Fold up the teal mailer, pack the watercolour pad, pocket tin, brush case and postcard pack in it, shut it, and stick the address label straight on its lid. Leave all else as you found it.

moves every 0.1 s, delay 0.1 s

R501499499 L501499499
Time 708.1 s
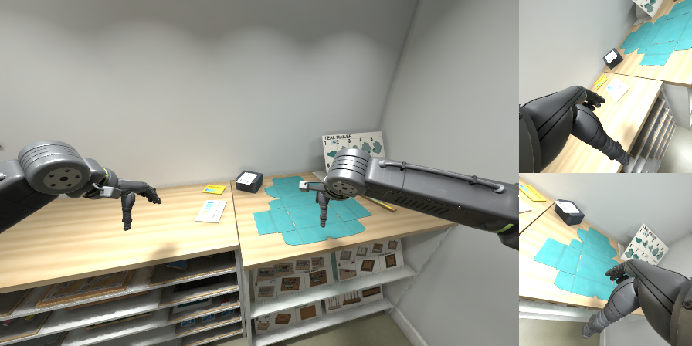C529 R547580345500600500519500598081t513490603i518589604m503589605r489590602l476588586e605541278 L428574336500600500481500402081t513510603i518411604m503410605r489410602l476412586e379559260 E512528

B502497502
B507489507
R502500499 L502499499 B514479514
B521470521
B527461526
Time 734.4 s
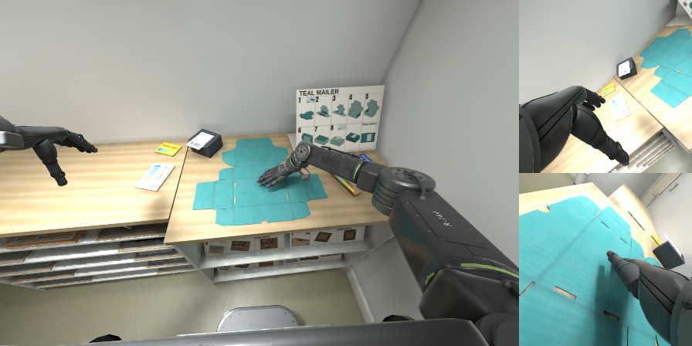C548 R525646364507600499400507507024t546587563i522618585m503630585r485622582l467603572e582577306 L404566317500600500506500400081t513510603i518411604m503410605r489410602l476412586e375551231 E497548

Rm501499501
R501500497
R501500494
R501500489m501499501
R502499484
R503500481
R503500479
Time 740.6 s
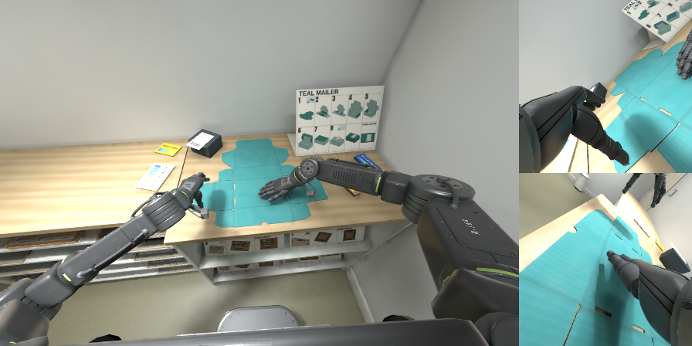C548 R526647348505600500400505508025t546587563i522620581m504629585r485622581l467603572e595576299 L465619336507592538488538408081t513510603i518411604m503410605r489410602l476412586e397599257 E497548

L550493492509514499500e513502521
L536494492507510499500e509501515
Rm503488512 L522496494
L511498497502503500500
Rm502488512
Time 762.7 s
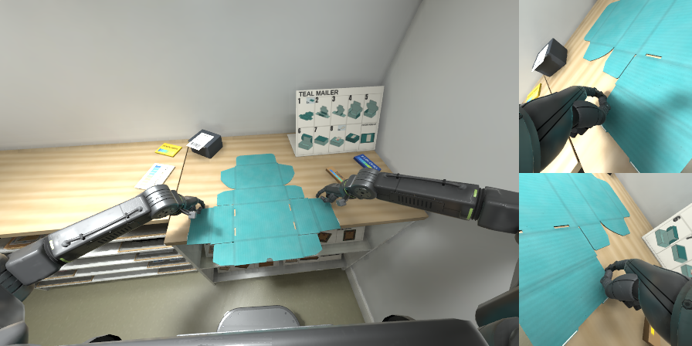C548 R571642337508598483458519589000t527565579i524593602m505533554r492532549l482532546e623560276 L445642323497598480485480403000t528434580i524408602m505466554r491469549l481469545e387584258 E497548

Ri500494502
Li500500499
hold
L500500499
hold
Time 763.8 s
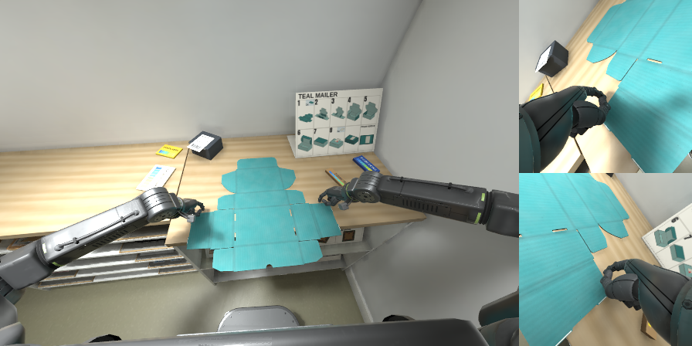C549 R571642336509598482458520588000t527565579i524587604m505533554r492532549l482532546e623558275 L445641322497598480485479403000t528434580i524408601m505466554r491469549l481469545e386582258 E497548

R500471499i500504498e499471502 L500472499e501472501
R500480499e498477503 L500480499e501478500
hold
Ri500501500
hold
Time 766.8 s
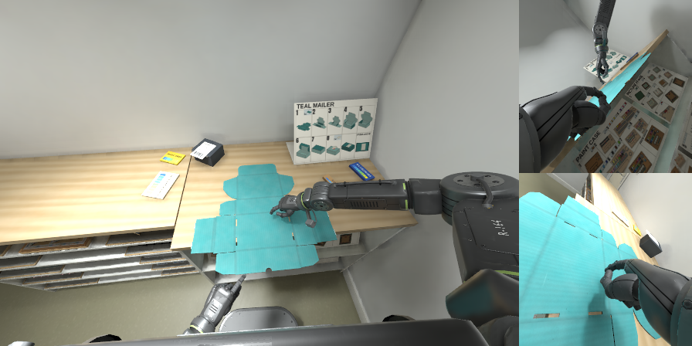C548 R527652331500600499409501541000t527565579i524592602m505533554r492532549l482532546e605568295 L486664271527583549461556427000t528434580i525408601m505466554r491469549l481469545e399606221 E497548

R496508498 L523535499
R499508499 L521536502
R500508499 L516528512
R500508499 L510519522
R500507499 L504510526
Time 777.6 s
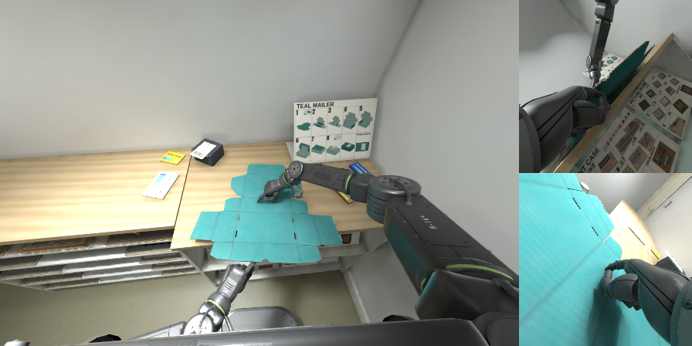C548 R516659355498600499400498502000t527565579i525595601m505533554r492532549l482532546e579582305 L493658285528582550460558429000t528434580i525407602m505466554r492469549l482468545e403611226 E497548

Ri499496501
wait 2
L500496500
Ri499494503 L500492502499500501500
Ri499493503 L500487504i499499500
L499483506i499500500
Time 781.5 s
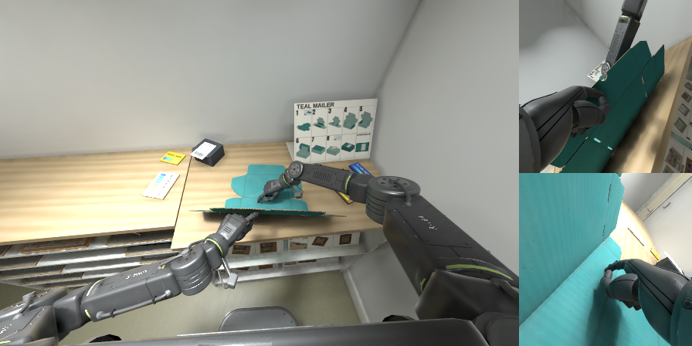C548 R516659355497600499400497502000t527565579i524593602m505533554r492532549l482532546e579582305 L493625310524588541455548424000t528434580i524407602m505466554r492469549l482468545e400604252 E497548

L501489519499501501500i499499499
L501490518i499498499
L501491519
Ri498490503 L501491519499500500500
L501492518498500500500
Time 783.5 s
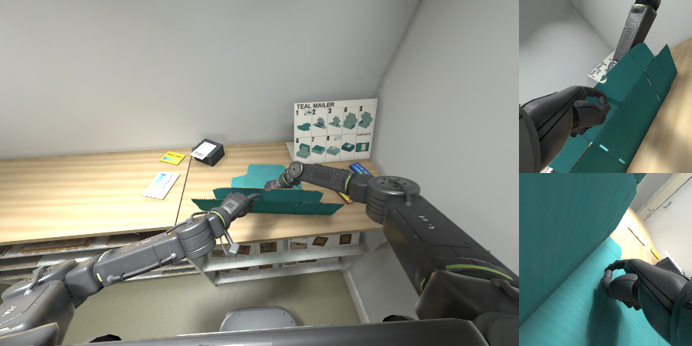C548 R516659355498600499400498502000t527565579i524592601m505533554r492532549l482532546e579582305 L494620321523589539454545424000t528434580i524407602m505466554r492469549l482468545e402601262 E497548

Ri498488504 L501505484i499499500
L501507481501499499500e497505487
Ri498489503 L500508480
L500509480501499500500
L500510480502500499500
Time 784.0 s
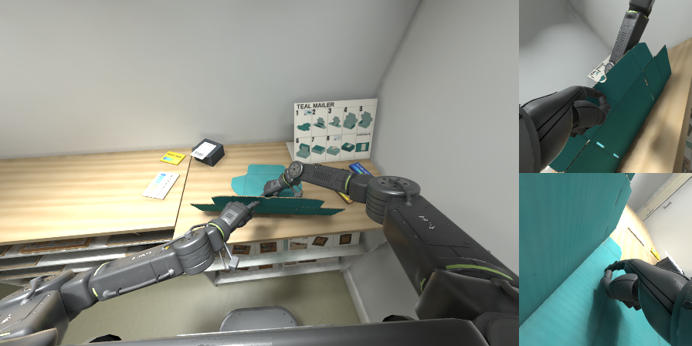C548 R516659355497600499400497502000t527565579i524592602m505533554r492532549l482532546e579582305 L494623313524588541455547424000t528434580i524407602m505466554r492469549l482468545e401603256 E497548

L500511480
L500511480501500499500
Ri499489503 L500511481501499499500
L499511481i500500499
L500512482501499500500
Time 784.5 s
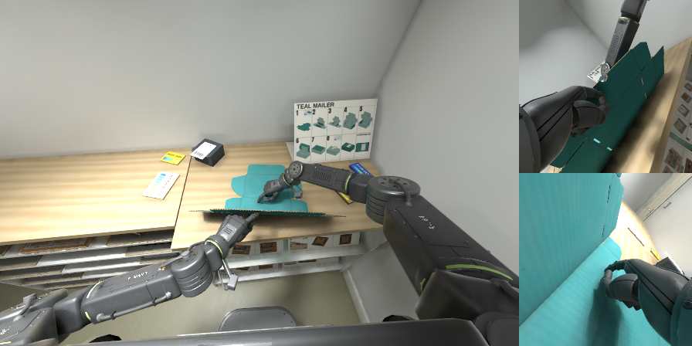C548 R516659355497600499400497502000t527565579i524592602m505533554r492532549l482532546e579582305 L493628305525587542456549425000t528434580i524408602m505466554r492469549l482468545e400605248 E497548

L500512483502500500500
L501511485
L501510488501500499500i500501500
L501506492
Ri498490503 Li500501501
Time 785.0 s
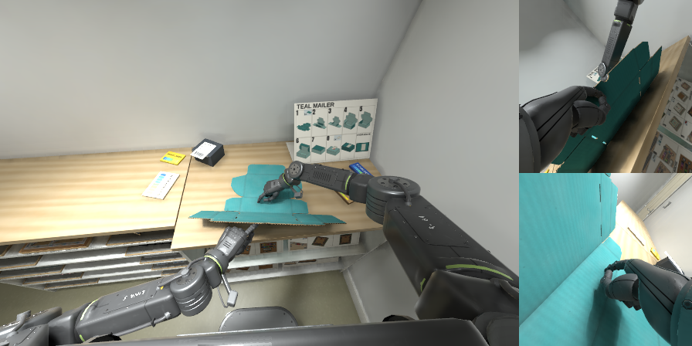C548 R516659355497600499400497502000t527565579i524592602m505533554r492532549l482532546e579582305 L493631301525586544457551426000t528434580i524409601m505466554r492469549l482468545e400607242 E497548

L501501498
Li500501501
Li501499500
Li501498499
L500501499
L500502497i500497499
L501504495
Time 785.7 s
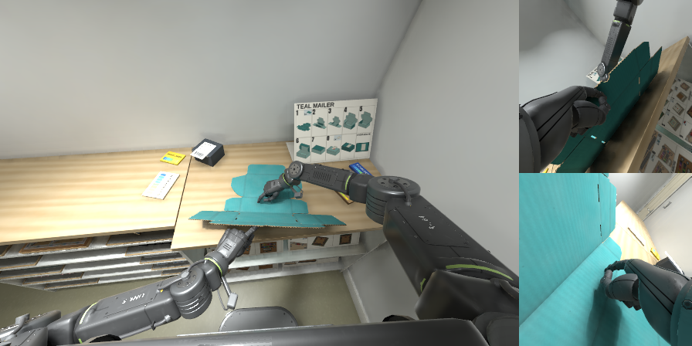C548 R516659355497600499400497502000t527565579i524592602m505533554r492532549l482532546e579582305 L493632300526586544457551425000t528434580i525408602m505466554r492469549l482468545e399607242 E497548

L501507492501500500500
L501510490
L501511489e500501491
L500512489501499500500i500501500
L500512489501499499500
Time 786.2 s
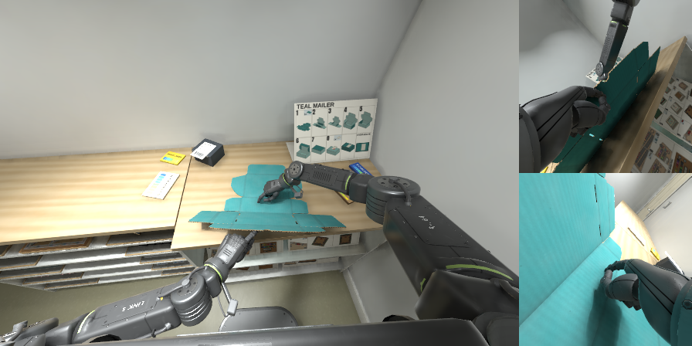C548 R516659355497600499400498502000t527565579i524592602m505533554r492532549l482532546e579582305 L494635297526586545457551426000t528434580i525407602m505466554r492469549l482468545e400607238 E497548

L500512490
L500510492
L500507495
hold
hold
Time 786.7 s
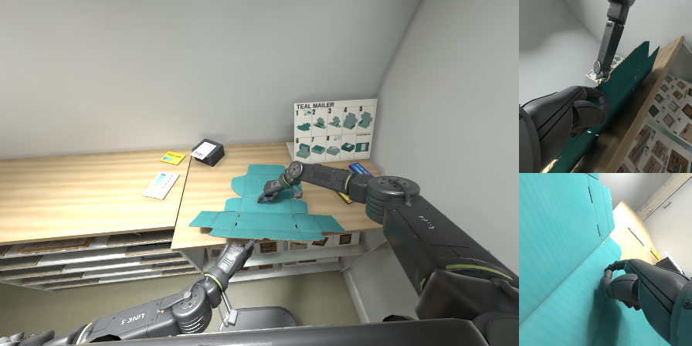C548 R516659355497600499400497502000t527565579i524592602m505533554r492532549l482532546e579582305 L493639294526585546458553426000t528434580i525408602m505466554r492469549l482468545e400608235 E497548

hold
hold
L500502498501500500500
L500504496
L500508494
L500511493
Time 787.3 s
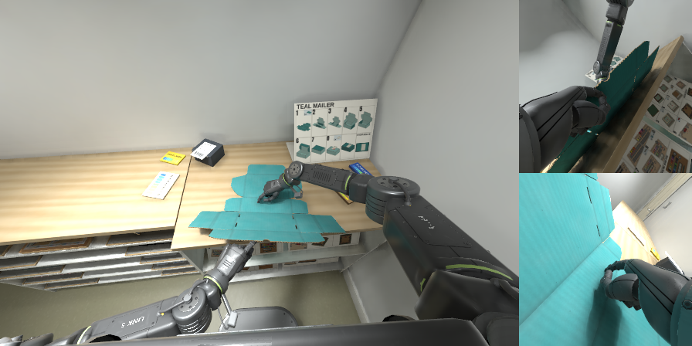C548 R516659355497600499400497502000t527565579i524592602m505533554r492532549l482532546e579582305 L493641293526585546458553426000t528434580i525408602m505466554r492469549l482468545e400608233 E497548

L501513492501500499500
Ri499490502 L501513492
L500514492
L500513492501500500500e501502495
L500514492501500500500
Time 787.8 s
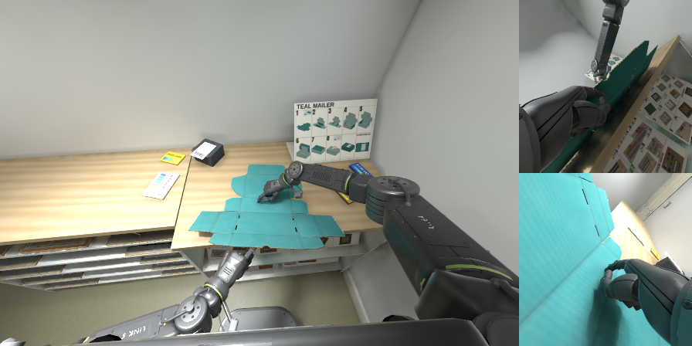C548 R516659355498600499400498502000t527565579i524592601m505533554r492532549l482532546e579582305 L493646290527584547459555427000t528434580i525408602m505466554r492469549l482468545e401609230 E497548

L500514493
Ri498490503 L501515493501499499500
L501515494
L501513495
Ri498490504 L501510496501500500500
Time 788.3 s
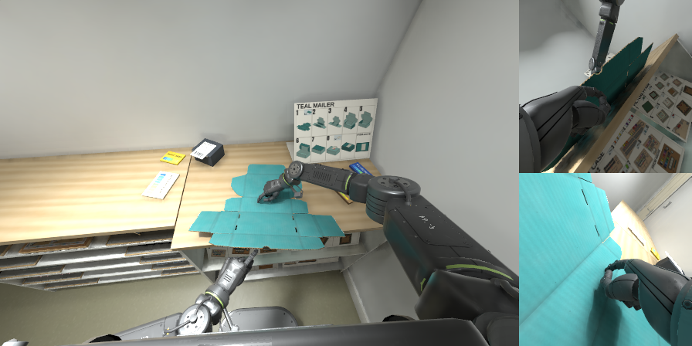C548 R516659355498600499400498502000t527565579i524592601m505533554r492532549l482532546e579582305 L493652287527583549460556427000t528434580i525408602m505466554r492469549l482468545e402610227 E497548

hold
Ri498489504
L500501499
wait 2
Ri499490503
R502500499 L502500499
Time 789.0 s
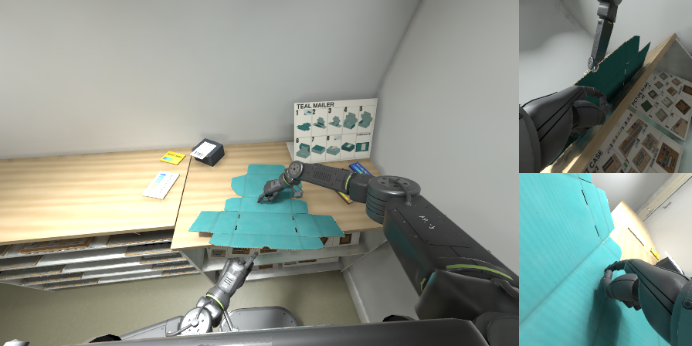C548 R516659355497600499400497502000t527565579i524592602m505533554r492532549l482532546e579582305 L493653287527583549460556428000t528434580i525408602m505466554r492469549l482468545e402610227 E497548

R501492499e503489504 L503498496499501500500
R505482500 L506497492498502501500
R512472501i499492502 L508494487498503501500
R523468503i500502499 L510493483497504502500
R534470505i501506498 L511493481497504502500
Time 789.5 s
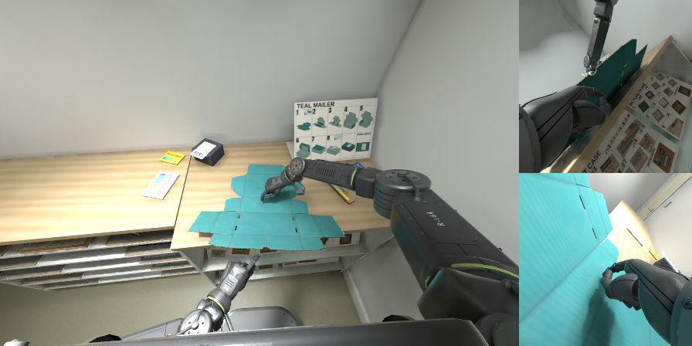C548 R520650356499600500400499502000t527565579i523584605m505533554r492532549l482532546e584576305 L496651282528585546456553428000t528434580i525408602m505466554r492469549l482468545e402610226 E497548

R541474508i501508498 L512492481497504502500
R545477510i501507498e521487493 L512492482497504502500
R540481510498502501500 L512489486497505502500
R530485507494506503500 L512487493497506502500
R521491502490510505500 L512484499497506502500
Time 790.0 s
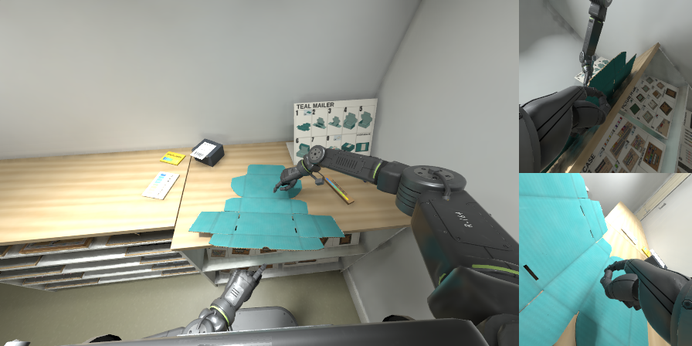C548 R534644359498600497400498504000t527565579i524592602m505533554r492532549l482532546e592572303 L500649277528587541451550428000t528434580i525408602m505466554r492469549l482468545e403611226 E497548

R515494500487513507500 L511482502497507502500e501504521
R513495499486514507500 L511481504497507502500
R512496498486515508500 L512481504498507502500
R511496498486514508500 L513481505498507502500
R510496497486514508500 L513481505498507502500
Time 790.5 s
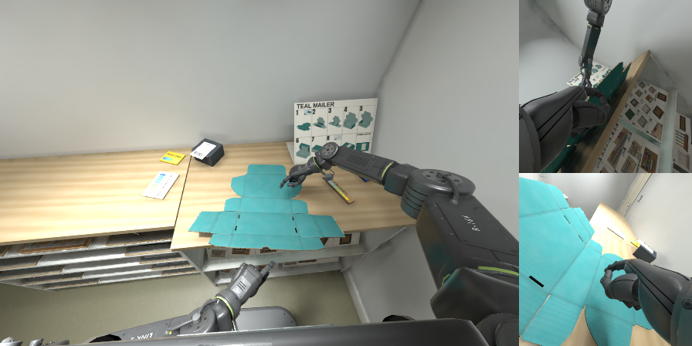C548 R540641359484596479404490526000t527565579i524592602m505533554r492532549l482532546e594574301 L505640279528589535442545432000t528434580i525408602m505466554r492469549l482468545e404612234 E497548

R510496498486514508500 L513482505497507502500
R510496498486515508500 L513481504497507502500
R511497498486515508500e503503497 L513481505497507502500
R511496497486514508500 L513481505497506503500
R511496497486514508500e504507494 L513482505498506503500
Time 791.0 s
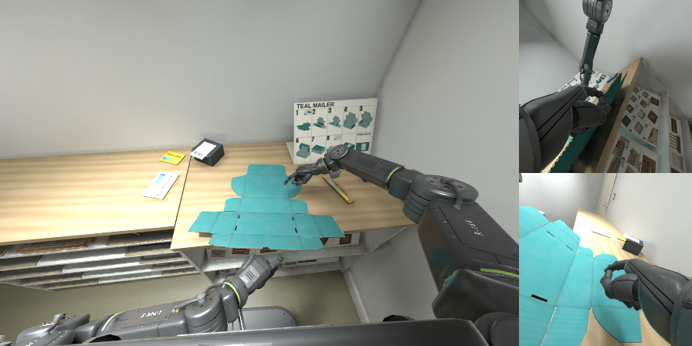C548 R543640358470589466412487545000t527565579i524592602m505533554r492532549l482532546e596575299 L510634281529591529435541435000t528434580i525408602m505466554r492469549l482468545e408614244 E497548

R511496497486514508500 L513482505498507502500
R511496497486514508500e505513491 L510484507497506502500
R511496498486514508500 L506487512496504503500
R511497498486515508500 L502491517496501504500
R511497497485515508500e505512490 L500494520496500505500
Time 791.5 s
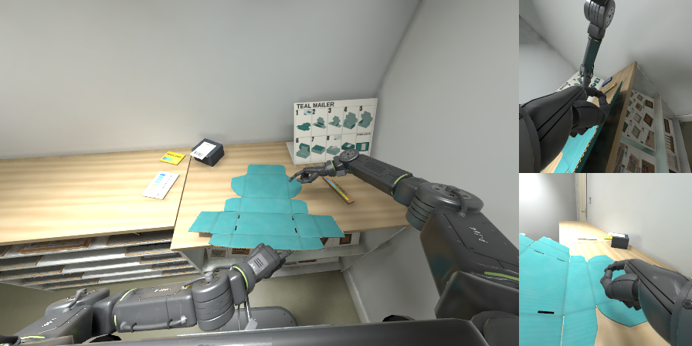C548 R548638357451576457425489566000t527565579i524592602m505533554r492532549l482532546e598579295 L514628286526594523430534438000t528434580i525408602m505466554r492469549l482468545e412613254 E497548

R511497497486514507500 L499496521495499505500
R511497497486514507500 L498496521495499505500e506490527
R511497497486514508500e505510489 L497495521495499505500
R511496497486514508500 L497495521496499505500
R511497496486514508500e506513486 L497495522496499506500
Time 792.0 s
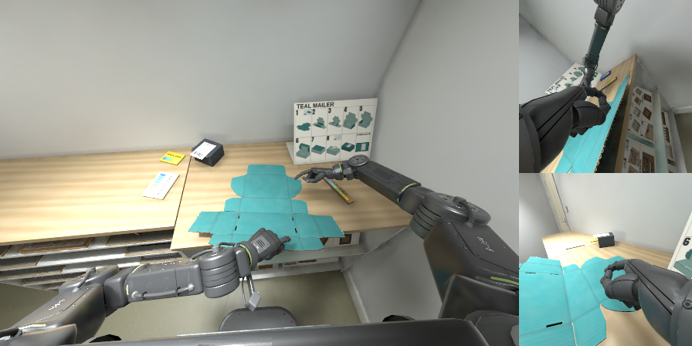C548 R551637356437562454439496579000t527565579i524592602m505533554r492532549l482532546e601583291 L513627294519597517428526435000t528434580i525408602m505466554r492469549l482468545e415610264 E497548

R511497496486515508500 L498495521496499506500
R510497496486515508500 L498495521495499506500
R510497496486515508500e507510486 L498495521495499505500
R509497496486514508500 L497498521495499505500
R509497496486514508500e507511484 L495502520496498505500
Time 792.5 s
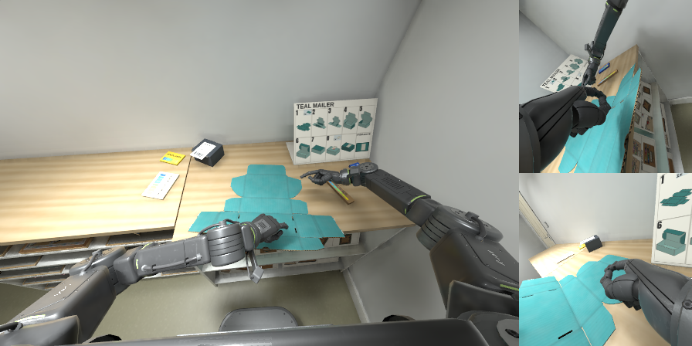C549 R555635355422546458456507590000t527565579i524592602m505533554r492532549l482532546e605587285 L512626302511599510427515433000t528434580i525408602m505466554r492469549l482468545e418607273 E497548

R509496496486514508500 L494507518496498505500
R510496496486514508500e509510482 L493511517496498504500
R510495495486515508500 L493513517496498504500
R509496495486514508500 L493514516496498504500
R510496495486514508500e508506482 L493514516496498505500
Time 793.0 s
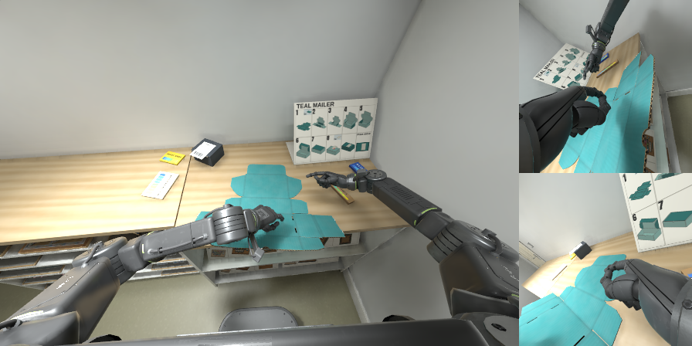C549 R559633354410529467473522594000t527565579i524592602m505533554r492532549l482532546e609589277 L510629310505600504429507430000t528434580i525408602m505466554r492469549l482468545e419605276 E497548

R510497495486514508500 L493514516496498505500
R510497495486515508500 L493514516496498505500
R509496495486515508500e508504481 L494513515496497504500
R509496495486514508500 L494513515496497504500e503494509
R509496494486514508500e506506480 L494513515496498504500e502489513
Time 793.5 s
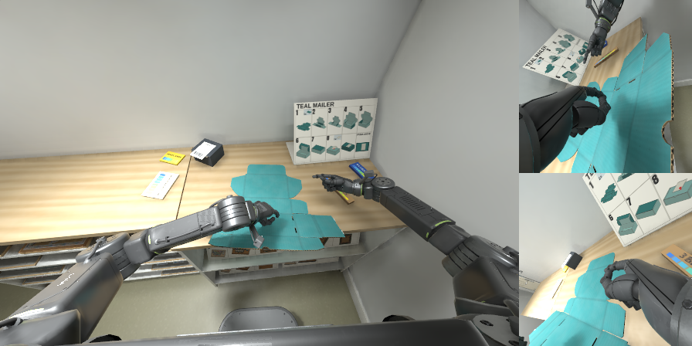C548 R563632353403514482489538592000t527565579i524592602m505533554r492532549l482532546e613591270 L507635316499600498431498428000t528434580i525408602m505466554r492469549l482468545e420604278 E497548

R509496495486514508500 L493514515495498504500
R509496495486515508500 L492514516495498504500e503489512
R508496495487513507500e507500484 L493512514496498504500
R506497495489511506500 L495510511497498504500
R504498496492508505500 L496506507
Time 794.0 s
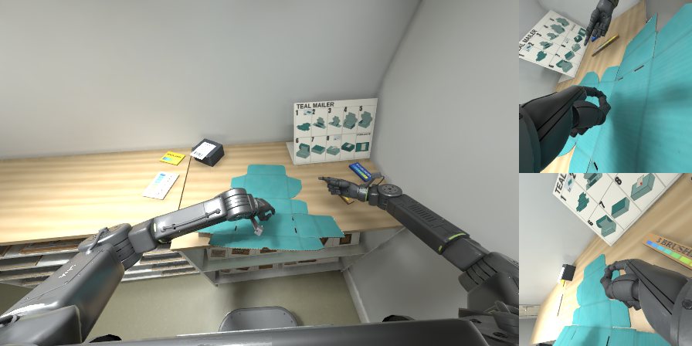C548 R567630352400502499501555584000t527565579i524592602m505533554r492532549l482532546e616591262 L505641322493599492433489427000t528434580i525408602m505466554r492469549l482468545e421600283 E497548

L498504504
hold
L499500500
hold
hold
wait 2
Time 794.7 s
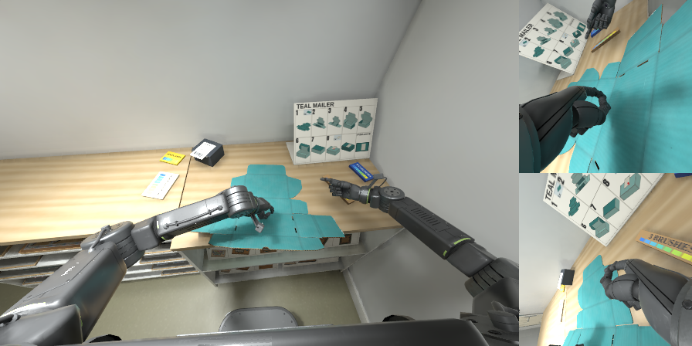C548 R567630352400499504502558582000t527565579i524592602m505533554r492532549l482532546e617591261 L504642324492599491434488426000t528434580i525408602m505466554r492469549l482468545e422600283 E497548

L498499498
R498498499
L498499498
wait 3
Rt500495506i499500500m500500503r500500501
Rt498478520i497499501m500501519r500496509l500498503
Rt492446527i495498502m499522544r499506536l501498523
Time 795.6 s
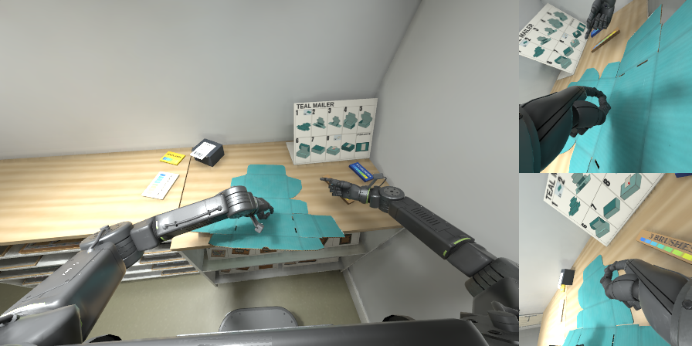C548 R567630352400499503502558582000t527560586i523592602m505533559r492531551l482531546e617591261 L504642323492599491434488426000t528434580i525408602m505466554r492469549l482468545e421600283 E497548

Rt489436520i494497502m499549547r497534552l498517542
Rt488448507m499549532r497558543l493549539
Rt491467497m500534510r497551520l493554521
Rm500518500r501528502l498540501
Rm500510499r501513498l500518494
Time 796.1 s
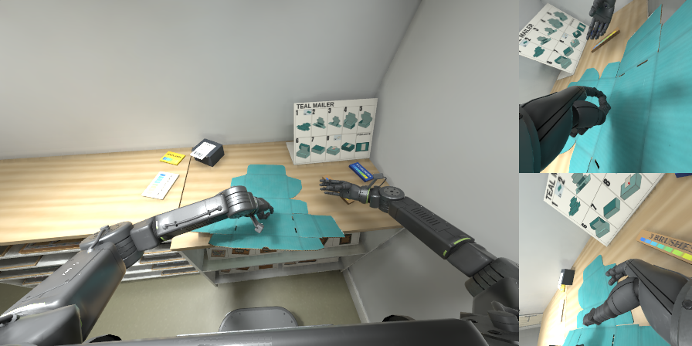C548 R567630352400499503502558582081t514493604i517589604m504583606r489583604l476580590e617591261 L504642323492599491434488426000t528434580i525408602m505466554r492469549l482468545e421600283 E497548

Rt499497499l501508496
Rr500505499
L499501498
L499504496500499500500
L499507494
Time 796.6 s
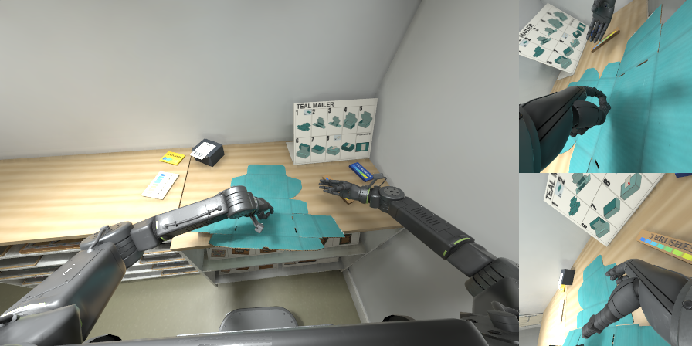C548 R567630352400499503502558582081t513490603i517589604m504590605r489590602l477587586e617591261 L504642323492599491434488426000t528434580i525408602m505466554r492469549l482468545e421600283 E497548

L500509493500498500500
L500510492500497500500
L500510491
L499511491500497500500
L499511491
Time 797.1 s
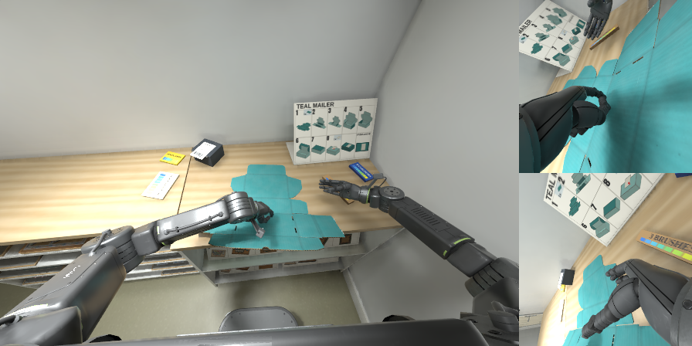C548 R567630352400499503502558582081t513490603i517589604m504590605r489590602l477587586e617591261 L504646321492599491436487424000t528434580i525408602m505466554r492469549l482468545e422603281 E497548

L499511492501498499500
L499511492502499498500
L499512492503499497500
L498512492504500497500
L498513492504500497500
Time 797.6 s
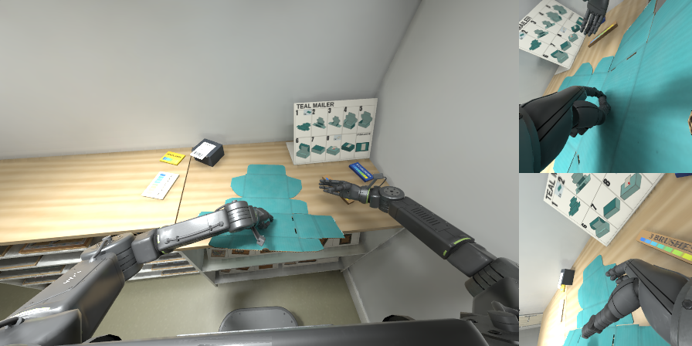C548 R567630352400499503502558582081t513490603i517589604m504590605r489590602l477587586e617591261 L504651318494600493438491422000t528434580i525408602m505466554r492469549l482468545e420605277 E497548

L498513493504500497500
L499514494504500497500
L499514495504500497500
L499513495504500497500
L499511496
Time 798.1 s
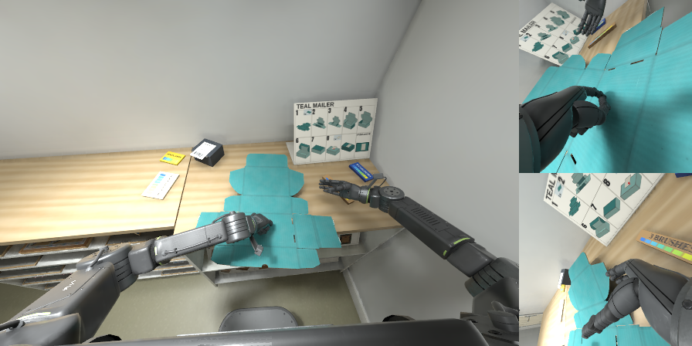C548 R567630352400499503502558582081t513490603i517589604m504590605r489590602l477587586e617591261 L504656316498600498437497422000t528434580i525408602m505466554r492469549l482468545e419608272 E497548

L498509497502500498500
L498507498
L498505499
L499505499
hold
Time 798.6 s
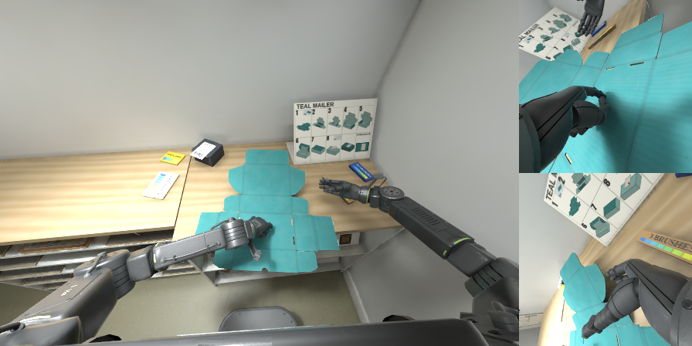C548 R567630352400499503502558582081t513490603i517589604m504590605r489590602l477587586e617591261 L504659316501600501437501422000t528434580i525406601m505466554r492469549l482468545e418609270 E497548

Li499502501
hold
hold
R499503505498500500500 L499503499499499502500i499503502
R497507511496500500500 L500503499500498501500
